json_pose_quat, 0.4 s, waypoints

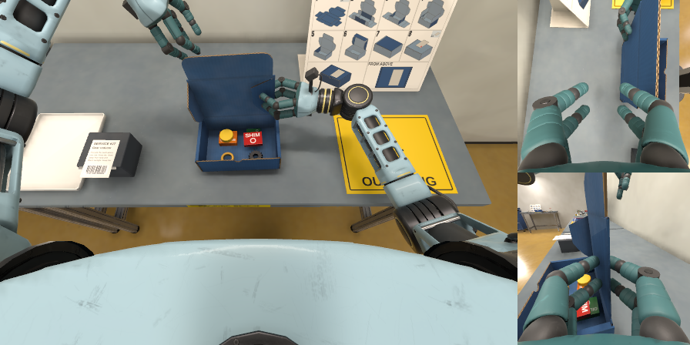R 528 -19 973, 21 97 -14, 98 -21 0, 6, tips 18 -13 130, 19 9 129, -19 11 129, -19 -10 129. L 586 159 1086, 8 -47 -88, -100 -6 -6, 41, tips 19 29 132, 19 -28 131, -19 -29 131, -19 29 131. Base. Head 0 66. Camera 115 1 1419, 40 0 -91, 0 -100 0
{"right": {"position": [0.528, -0.019, 0.973], "rotation": [0.413, -0.587, -0.475, -0.509], "gripper": 0.006, "thumb": [0.018, -0.013, 0.130], "index": [0.019, 0.009, 0.129], "middle": [-0.019, 0.011, 0.129], "ring": [-0.019, -0.010, 0.129]}, "left": {"position": [0.586, 0.159, 1.086], "rotation": [0.144, 0.700, -0.671, 0.198], "gripper": 0.041, "thumb": [0.019, 0.029, 0.132], "index": [0.019, -0.028, 0.131], "middle": [-0.019, -0.029, 0.131], "ring": [-0.019, 0.029, 0.131]}, "base": [0.000, 0.000, 0.000], "head": [0.000, 1.151]}

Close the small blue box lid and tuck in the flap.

{"right": {"position": [0.528, -0.020, 0.973], "gripper": 0.008, "thumb": [0.018, -0.013, 0.129], "index": [0.019, 0.010, 0.130], "ring": [-0.019, -0.011, 0.129]}, "left": {"position": [0.584, 0.063, 1.092], "rotation": [-0.064, 0.704, -0.702, 0.083], "index": [0.019, -0.029, 0.131], "middle": [-0.019, -0.029, 0.132], "ring": [-0.019, 0.029, 0.132]}}
